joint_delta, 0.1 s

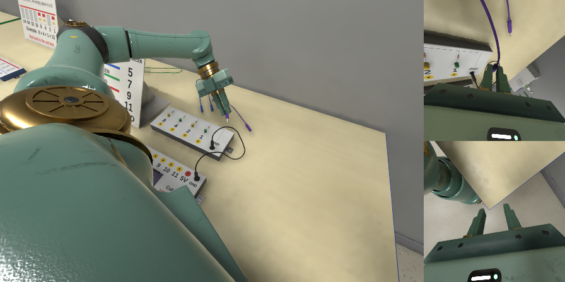R joints 66 80 -42 136 138 -104 -2, 367 -262 183, 0 35 -94, 100 0 0, 40. L joints 78 85 -76 97 152 -84 62, 448 387 108, 4 -65 -76, 60 -59 54, 9. Torso joints 217. Base. Head 55 52. Camera 164 62 492, 35 50 -79, 82 -57 0

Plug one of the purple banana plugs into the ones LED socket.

L490532504539477535420491
